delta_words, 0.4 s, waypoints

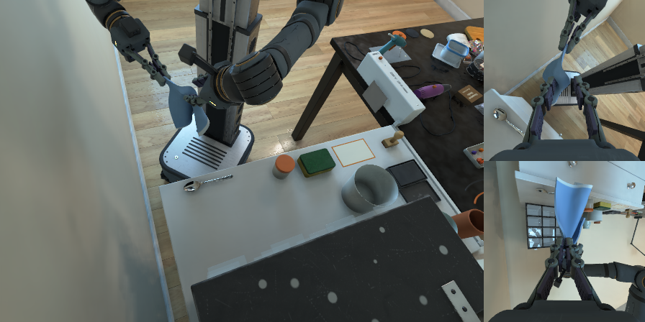R -135 470 475, 67 33 -67, 71 0 71, 3. L -50 448 420, -49 71 51, 39 -34 86, 34. Camera 1450, 11 87 47, 99 -13 0

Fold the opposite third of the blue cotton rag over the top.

R left 2 down 1 away 3 tipaway 0 open 2 L down 5 tipaway 7 ccw 11 tipright 8 open 1
